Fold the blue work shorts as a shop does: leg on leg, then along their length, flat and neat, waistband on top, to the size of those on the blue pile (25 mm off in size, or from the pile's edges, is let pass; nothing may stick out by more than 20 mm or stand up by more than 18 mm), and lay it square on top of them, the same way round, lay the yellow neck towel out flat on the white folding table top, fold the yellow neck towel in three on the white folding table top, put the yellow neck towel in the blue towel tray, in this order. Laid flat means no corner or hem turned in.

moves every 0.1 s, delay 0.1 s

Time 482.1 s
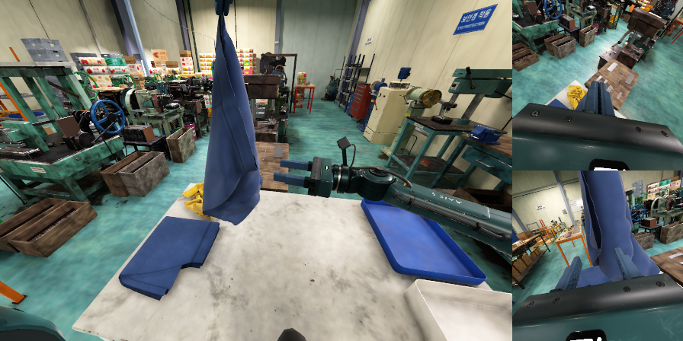C532 R514560347406504534534500594059e616556274 L483478366469546583594501535002e440477282 E510532

R473496503500497500500
R476497504500498500500
R479499504
R482500505
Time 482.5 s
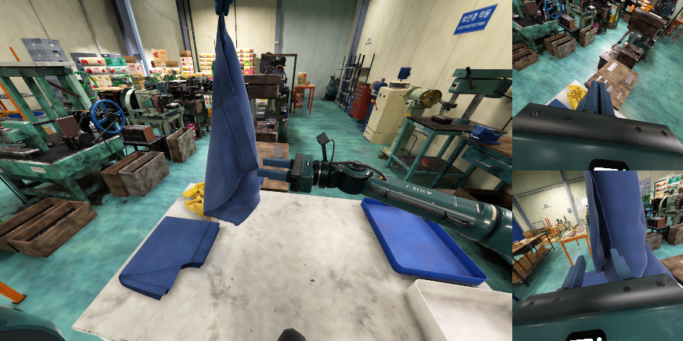C532 R503558349404504529529500596046e610556281 L483478366469546583594501535002e440477282 E510532

R483501505
R485501505
R487501504
R492500502
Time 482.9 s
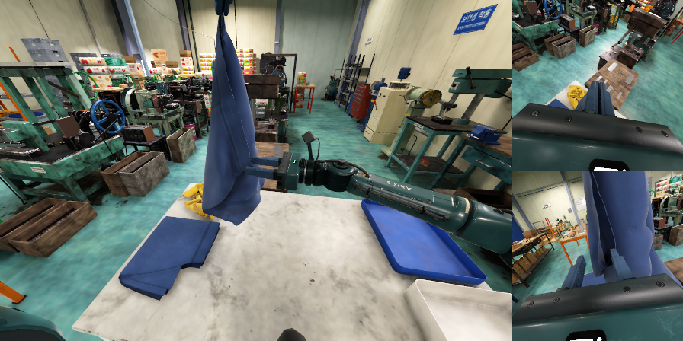C532 R495558351404504529529500596046e604556285 L483478366469546583594501535002e440477282 E510532

R497500501
hold
hold
hold
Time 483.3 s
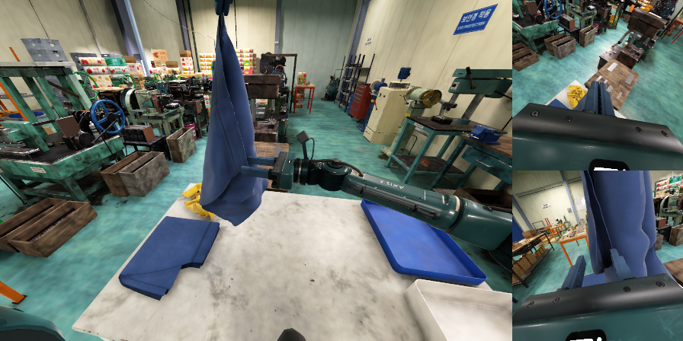C532 R493558351404504529529500596046e603556286 L483478366469546583594501535002e440477282 E510532

hold
hold
R507500499500500500505
R514500498500500500509e509496494
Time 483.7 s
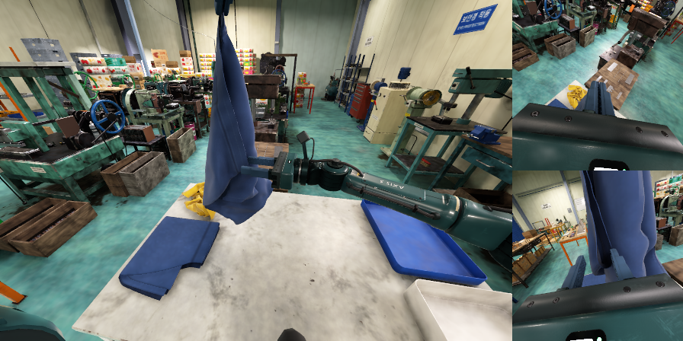C532 R493558351404504529529500596046e603556286 L483478366469546583594501535002e440477282 E510532

R516499499
R512499500
R507499504
R503500508
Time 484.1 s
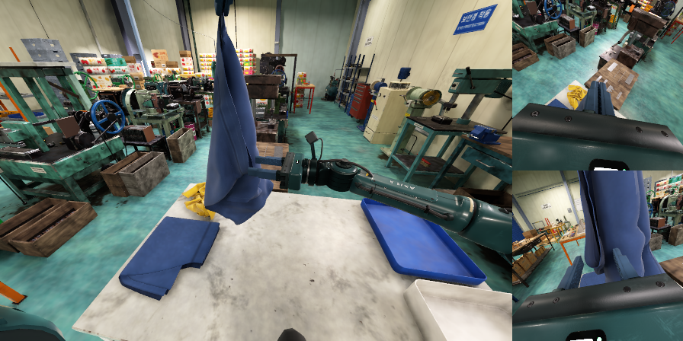C532 R499559351404504529529500596055e606555284 L483478366469546583594501535002e440477282 E510532

R499500507
R497500504
R495500502
R492499502
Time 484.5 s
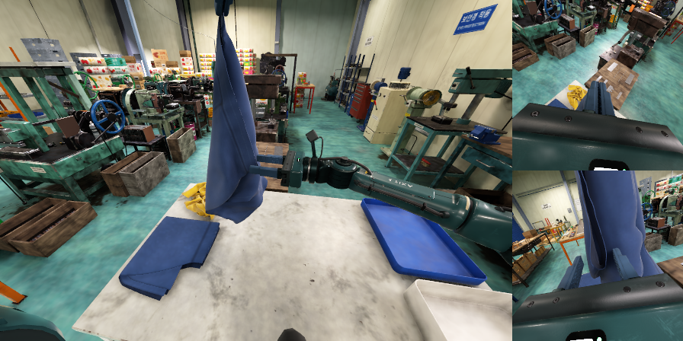C532 R499559353404504529529500596055e605555285 L483478366469546583594501535002e440477282 E510532

R490500502
R490500503
R492500502
R494500501
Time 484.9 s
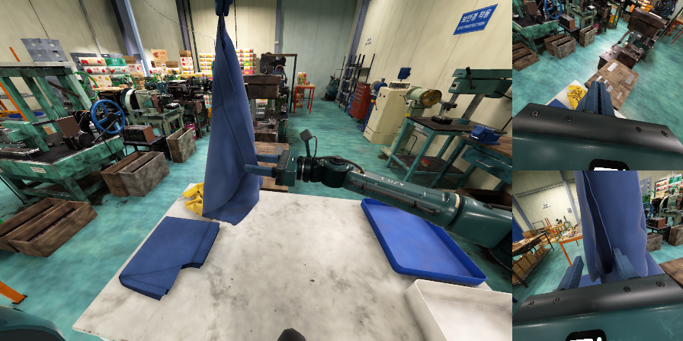C532 R495559355404504529529500596055e602555287 L483478366469546583594501535002e440477282 E510532

R496500500
hold
R500500500
hold
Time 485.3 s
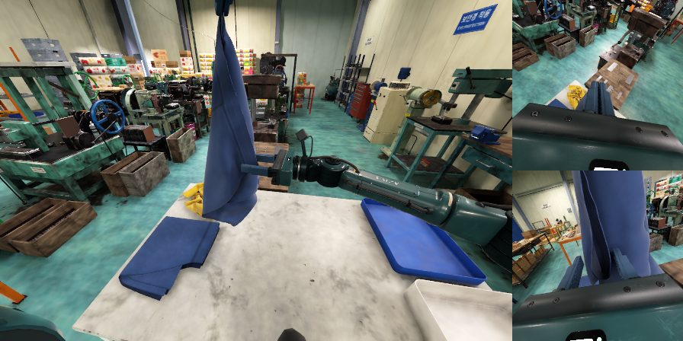C532 R493559355404504529529500596055e601555288 L483478366469546583594501535002e440477282 E510532

hold
hold
hold
hold
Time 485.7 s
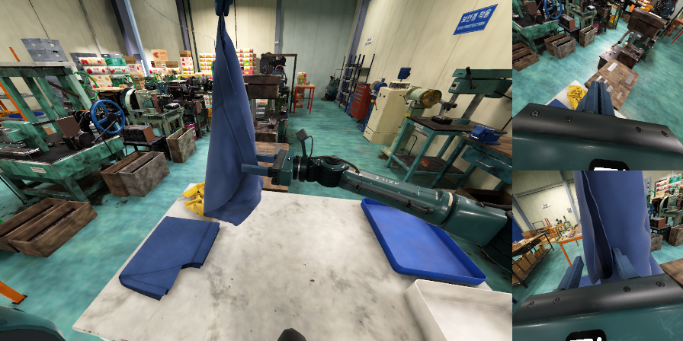C532 R493559355404504529529500596055e601555288 L483478366469546583594501535002e440477282 E510532

hold
hold
hold
hold
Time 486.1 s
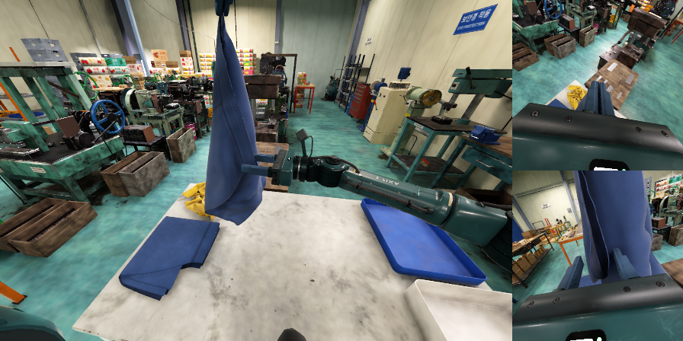C532 R493559355404504529529500596055e601555288 L483478366469546583594501535002e440477282 E510532

hold
hold
hold
hold
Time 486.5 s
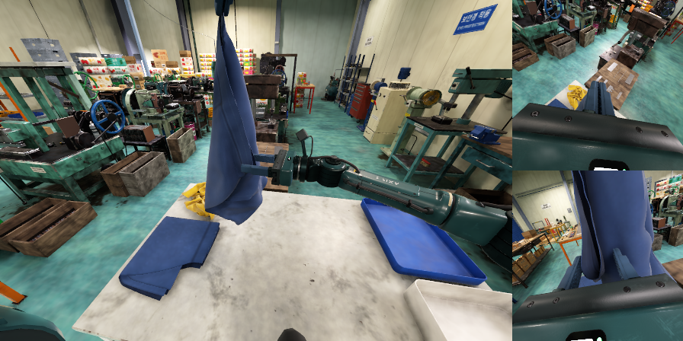C532 R494559355404504529529500596055e601555288 L483478366469546583594501535002e440477282 E510532

hold
hold
hold
hold
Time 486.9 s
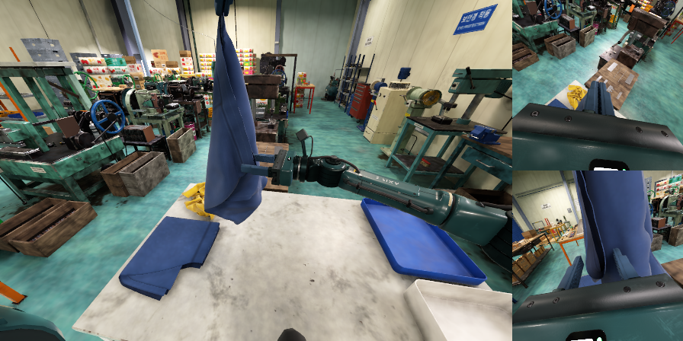C532 R494559355404504529529500596055e601555288 L483478366469546583594501535002e440477282 E510532

hold
hold
hold
hold
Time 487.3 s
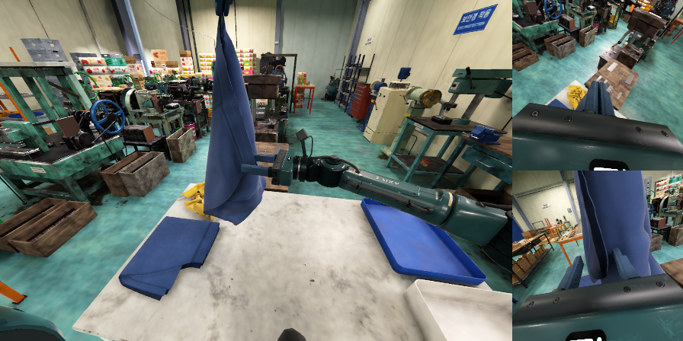C532 R494559355404504529529500596055e601555288 L483478366469546583594501535002e440477282 E510532

hold
hold
hold
hold
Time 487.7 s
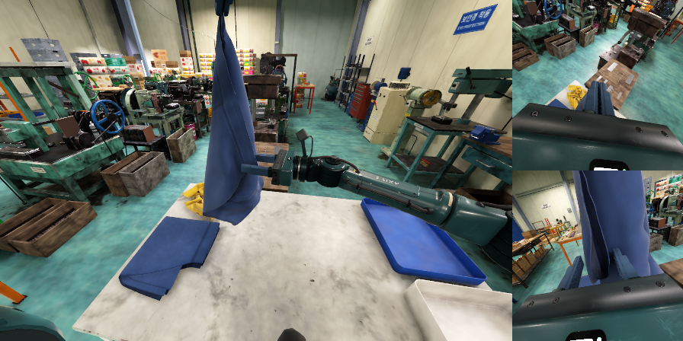C532 R494559355404504529529500596055e601555288 L483478366469546583594501535002e440477282 E510532

hold
hold
R500500500500500500460
R500500500500500500460
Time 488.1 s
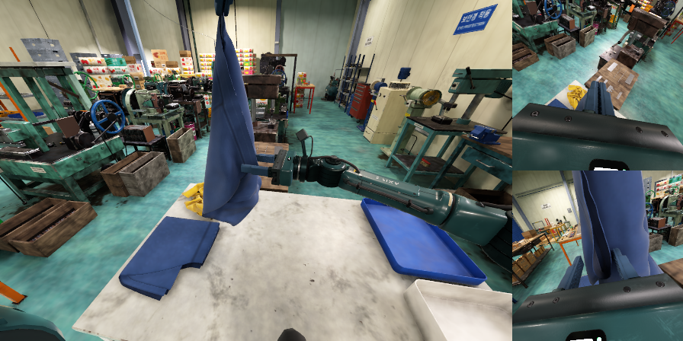C532 R493559355404504529529500596055e601555288 L483478366469546583594501535002e440477282 E510532

R500500500500500500460
R500500500500500500460
R500500499500500500463
hold
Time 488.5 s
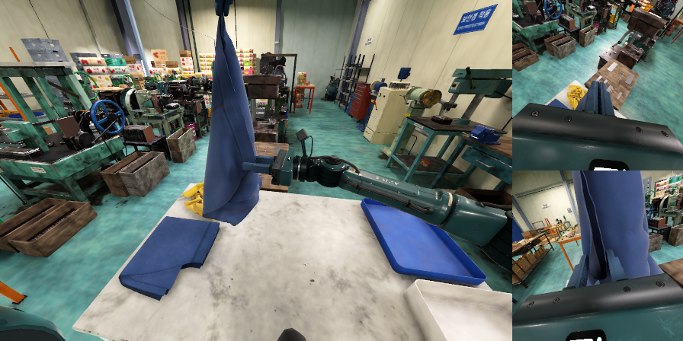C532 R494559355404504529529500596028e601555288 L483478366469546583594501535002e440477282 E510532

hold
hold
hold
R500499500
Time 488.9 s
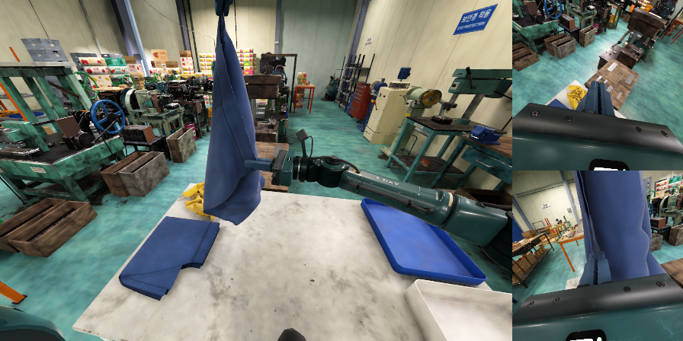C532 R493559355404504529529500596003e601555288 L483478366469546583594501535002e440477282 E510532

hold
hold
R500500500
hold
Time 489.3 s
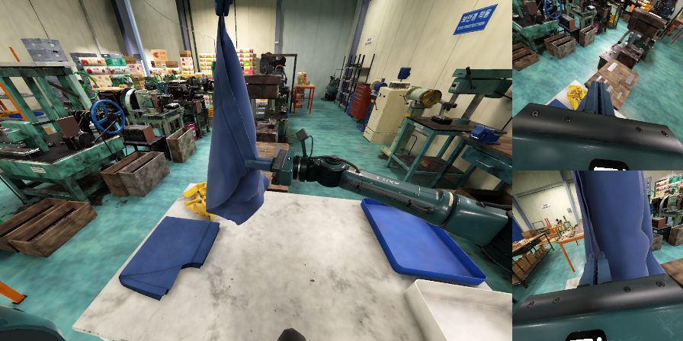C532 R494558355404504529529500596003e601555288 L483478366469546583594501535002e440477282 E510532

hold
hold
hold
E501499
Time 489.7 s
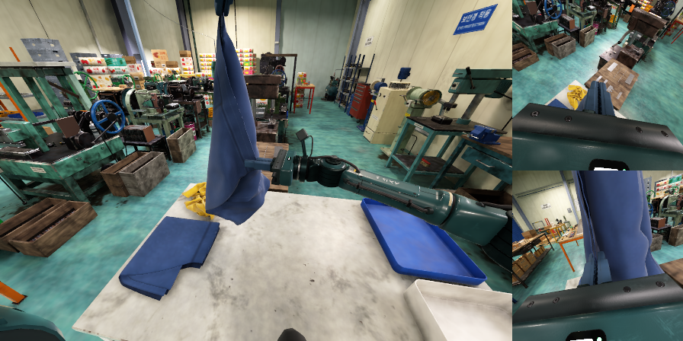C532 R494558355404504529529500596003e601555288 L483478366469546583594501535002e440477282 E510532

E503485
E507459
E512430
E514413
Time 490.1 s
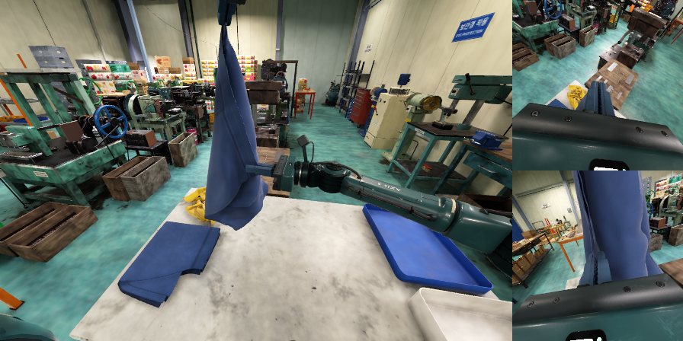C529 R495560355405504530530500595003e602556286 L485479366470546583594501534002e440478282 E511529

E514418
E509444
hold
hold
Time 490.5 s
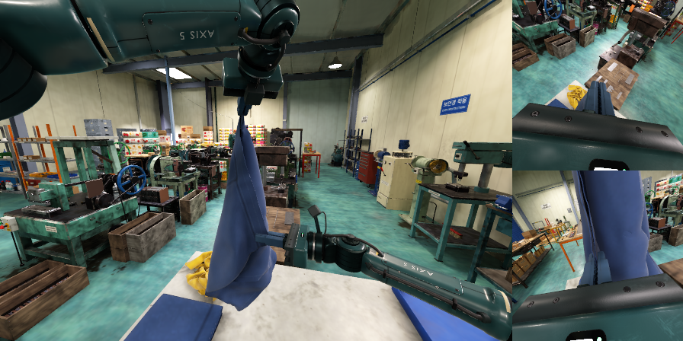C510 R502567354407504535535500594003e605564280 L492486366474546585596501529002e443485285 E514510

hold
hold
hold
hold
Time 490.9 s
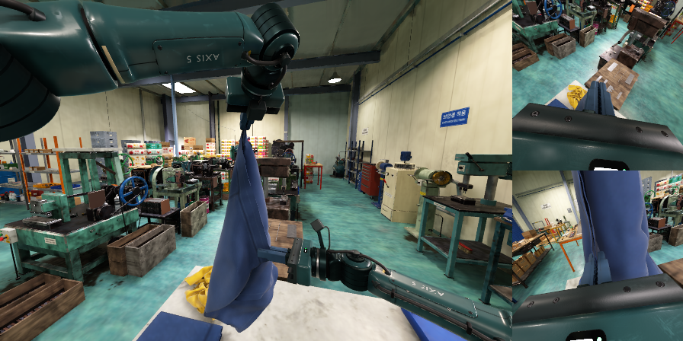C508 R502568354407504536536500593003e605565280 L493487366475546585596501528002e444486285 E514508

hold
hold
hold
R506497498498499495500 L495502501
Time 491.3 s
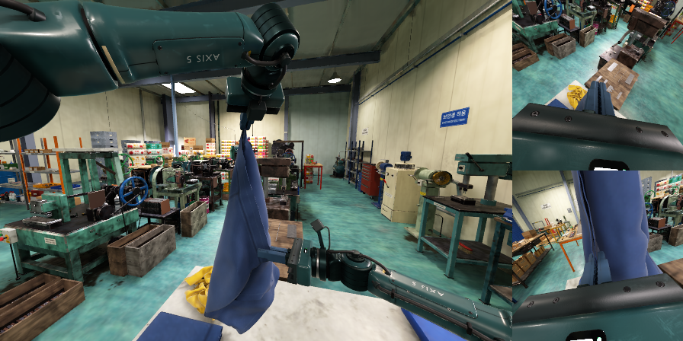C508 R502568354407504536536500593003e605565280 L493487366475546585596501528002e444486285 E514508

R512493496497499490500 L489504503500499500500
R516489494496499487500 L484505505
R516488493495499487500 L482506505500499500500
R518487494495499487500 L482507505
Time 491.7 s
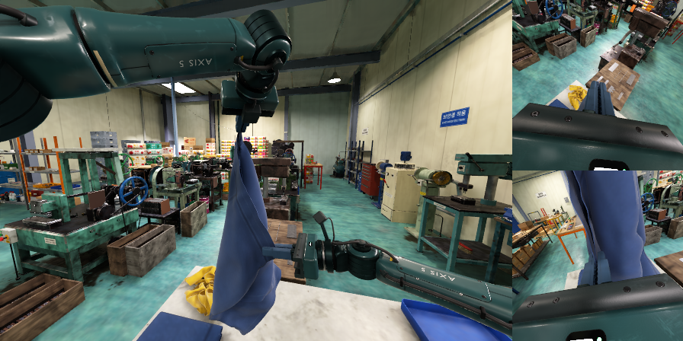C508 R506565353407516534535500594003e608553279 L489489367474546585596501529002e440487286 E514508

R519486493495499487500 L483508505500499500500
R520486493495499487500 L485508505500498500500e486507507
R521486493495499487500 L486508504
R520485493496499487500 L488509503
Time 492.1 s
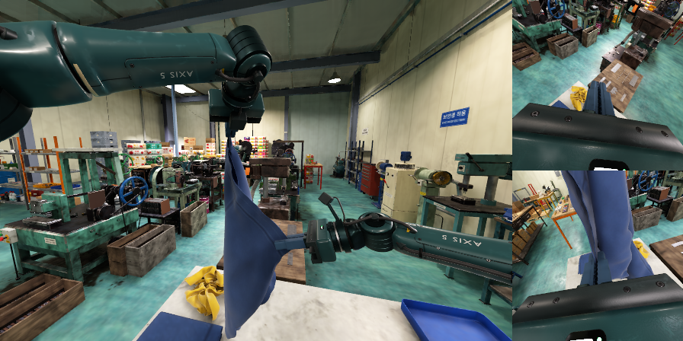C508 R514560350412535532534500594003e609535274 L482492369473546584595501530002e434488287 E514508

R519484492496499487500 L491511502500499500500
R519483491496499487500 L494513501
R520483491495499487500e492470489 L496515501500498500500
R520482492495498487500 L498518501
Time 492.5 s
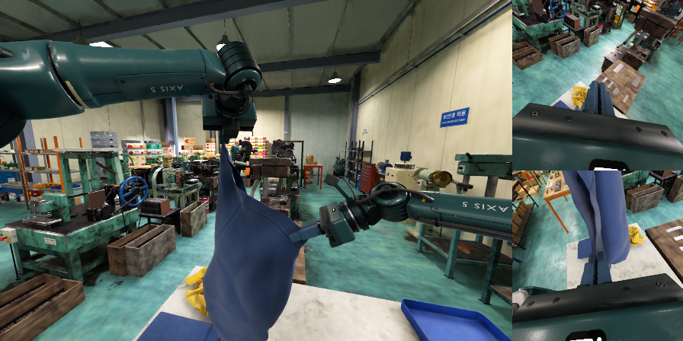C508 R523553347419552528532499595003e609522269 L478497371472547584595500531002e430490288 E514508

R520481493496498487500 L498522500500498501500
R520482493496498487500 L498525500
R519481492496499487500 L498527501500498500500
R519480492496499487500 L498529500
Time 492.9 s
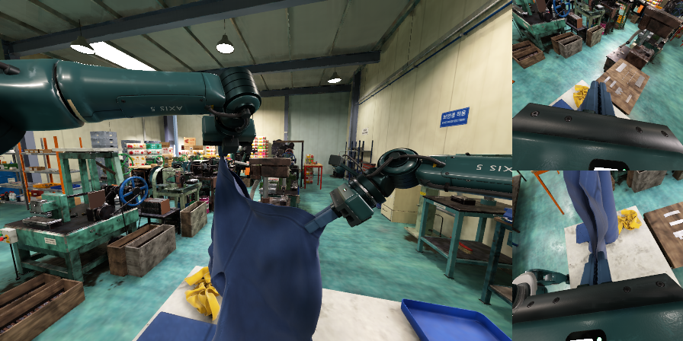C508 R531546344430568522530500595003e605512266 L477506371470546583594501534002e428492290 E514508

R518479492496498487500 L499530499500499500500
R516480493496498487500 L500529499500499500500
R514479494496498487500 L500531500500498500500
R511478495496498487500 L501535500
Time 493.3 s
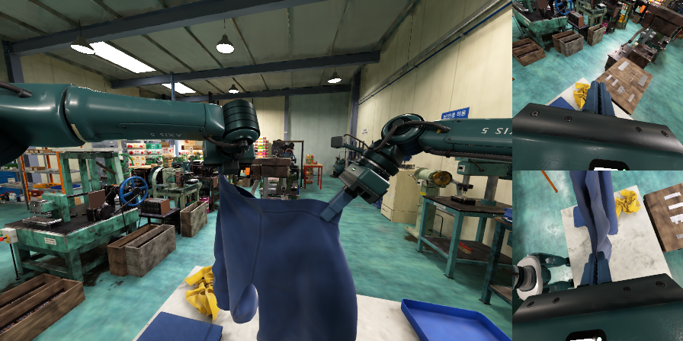C508 R539537341444581517528499596003e600505264 L477518371468546583594501535002e426495293 E514508

R509477496497498487500e474484503 L503538498499499500500e502506508
R509476496497499487500 L505542497498500499500
R509475496497499487500 L506544495498500499500
R508478496497498486500 L506543495498500499500
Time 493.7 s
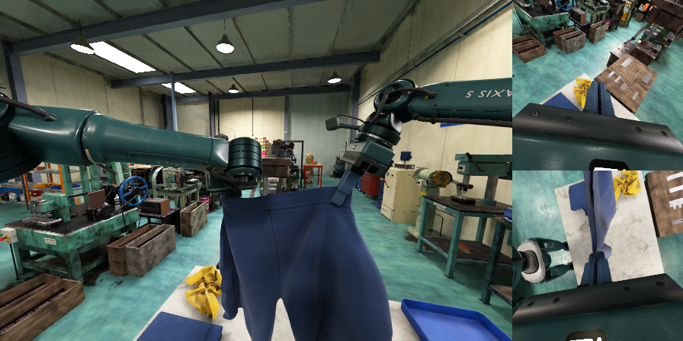C508 R543528339460591511526499597003e590499265 L478533370467547582593501537002e427497296 E514508

R506482496496498487500 L505536496e507507509
R504488497498499492500 L502522498499500500500
hold
R503498499500500500500
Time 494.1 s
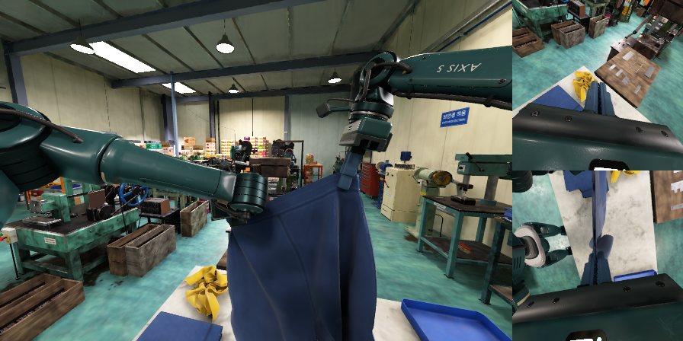C508 R545521338475597506523499597003e579496268 L481548368469549581593500536003e429500300 E514508

hold
L497501502
hold
E497507
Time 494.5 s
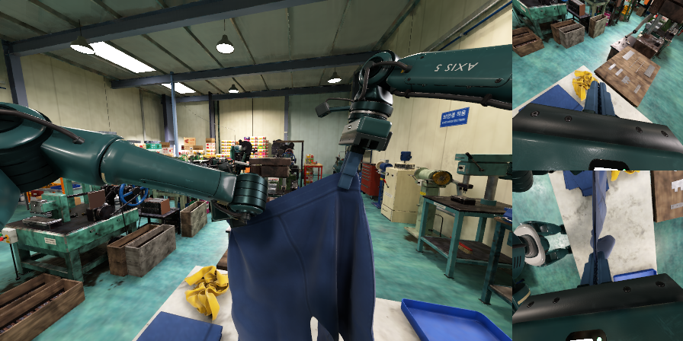C508 R545521338476597506523500597003e579497268 L481548368469550581593500536003e429500300 E514508

E489528
E477557
R502498500 E468579
E467580
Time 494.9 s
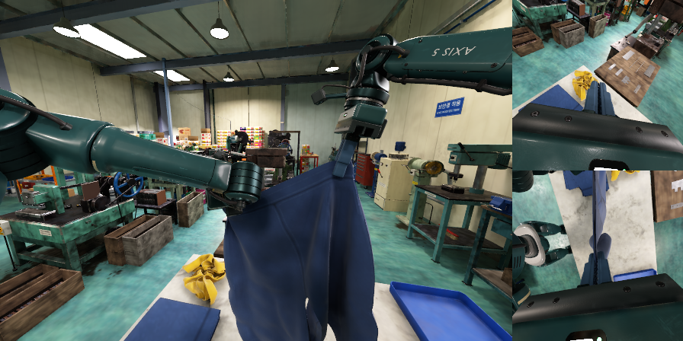C513 R541519339476597505520500598003e577495271 L476546367466550580592500539003e426499298 E512513

E476559
hold
hold
hold
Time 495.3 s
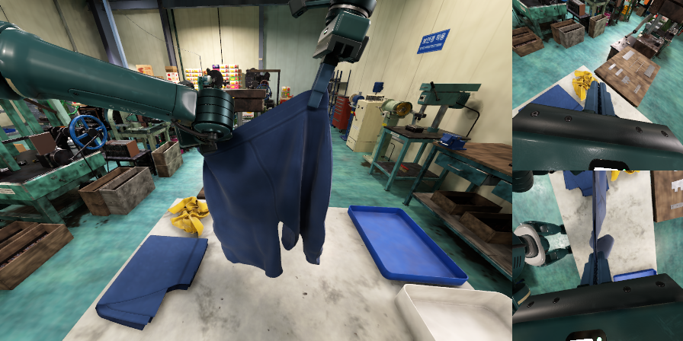C528 R529513343475597503509500600003e572489279 L461540364458550576587500549003e419493290 E506528

hold
hold
hold
hold
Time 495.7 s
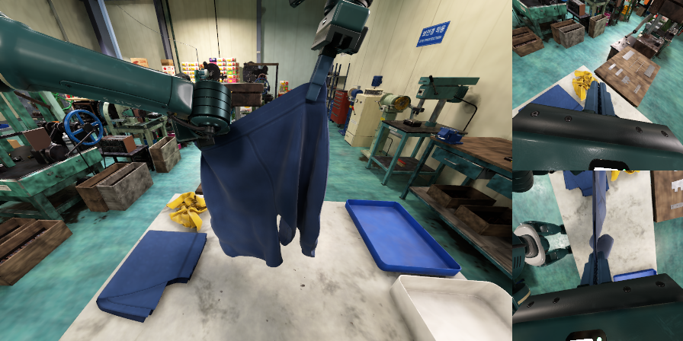C530 R528512344475597502508500600003e571488280 L459539364457550575587500550003e418492289 E505530

hold
hold
hold
hold
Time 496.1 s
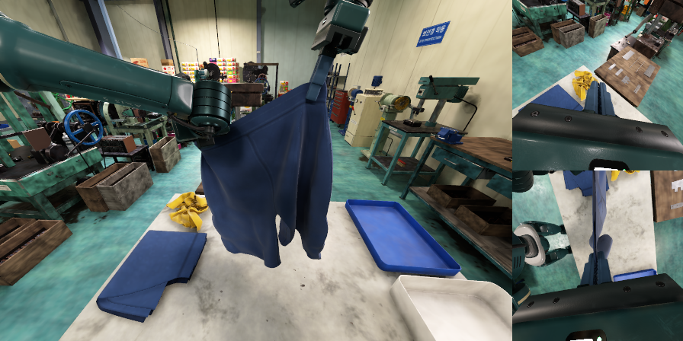C530 R528512344475597502508500600003e571488280 L459539364457550575587500550003e418492289 E505530

hold
hold
hold
hold
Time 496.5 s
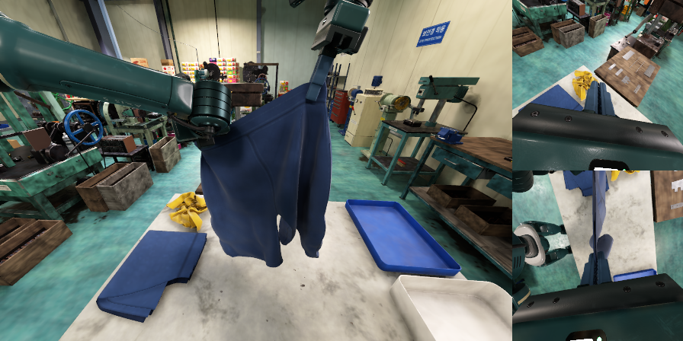C530 R528512344475597502508500600003e571488280 L459539364457550575587500550003e418492289 E505530

hold
hold
hold
hold
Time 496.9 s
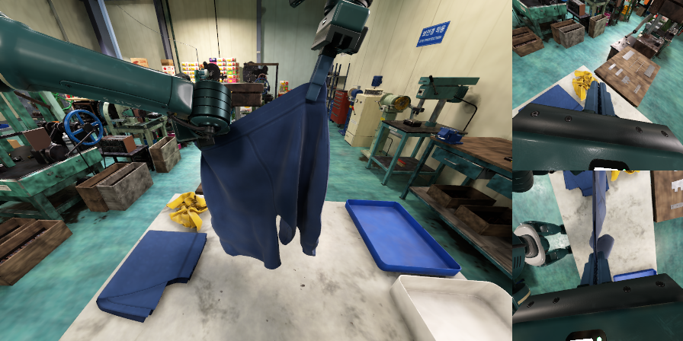C530 R528512344475597502508500600003e571488280 L459539364457550575587500550003e418492289 E505530

hold
hold
hold
hold
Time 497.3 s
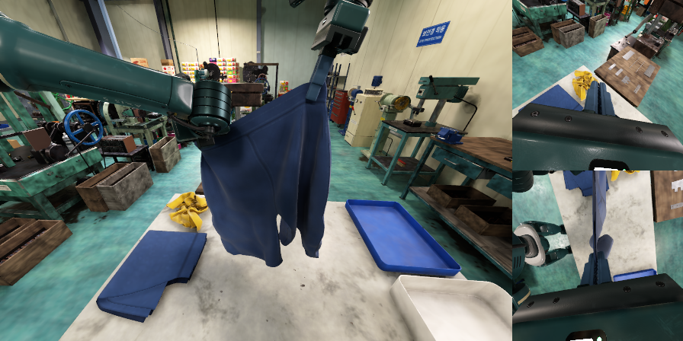C530 R528512344475597502508500600003e571488280 L459539364457550575587500550003e418492289 E505530

hold
hold
hold
hold
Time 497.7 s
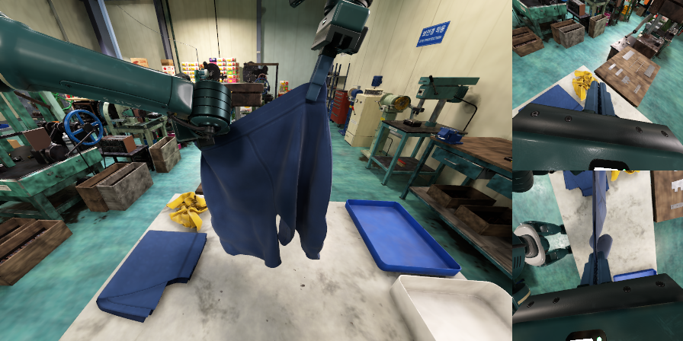C530 R528512344475597502508500600003e571488280 L459539364457550575587500550003e418492289 E505530

hold
hold
hold
hold
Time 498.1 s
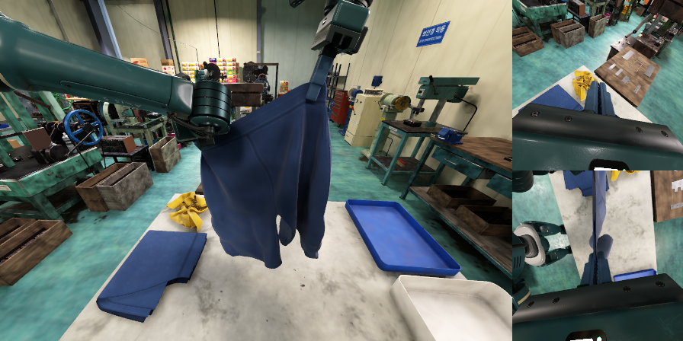C530 R528512344475597502508500600003e571488280 L459539364457550575587500550003e418492289 E505530

hold
hold
hold
hold
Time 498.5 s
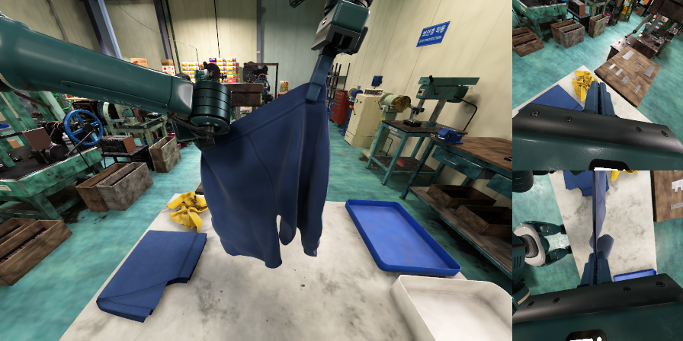C530 R528512344475597502508500600003e571488280 L459539364457550575587500550003e418492289 E505530

hold
hold
hold
hold
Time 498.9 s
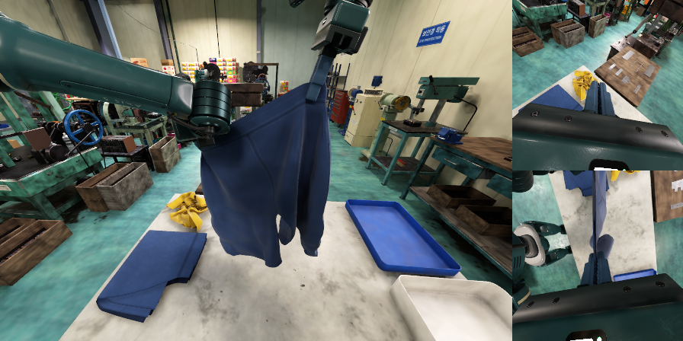C530 R528512344475597502508500600003e571488280 L459539364457550575587500550003e418492289 E505530

hold
hold
hold
hold
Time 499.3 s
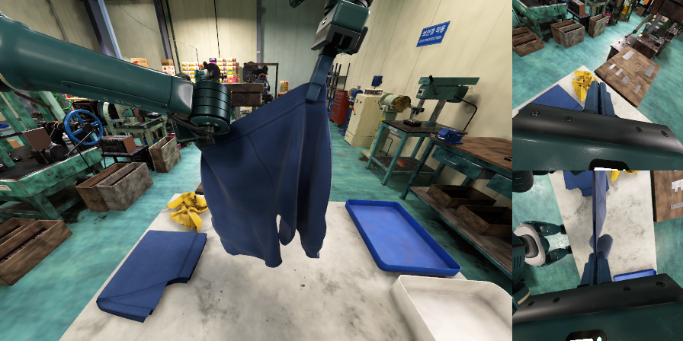C530 R528512344475597502508500600003e571488280 L459539364457550575587500550003e418492289 E505530

hold
hold
hold
hold
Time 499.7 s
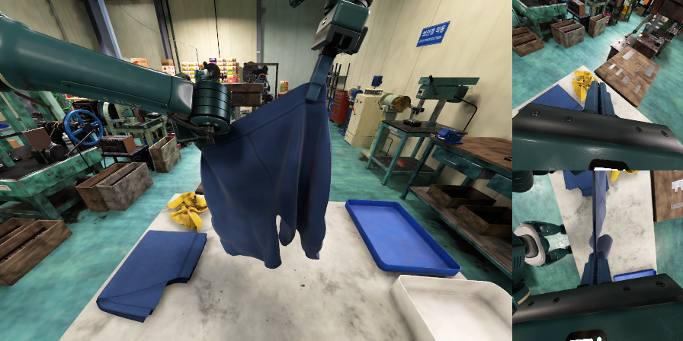C530 R528512344475597502508500600003e571488280 L459539364457550575587500550003e418492289 E505530

hold
hold
hold
hold
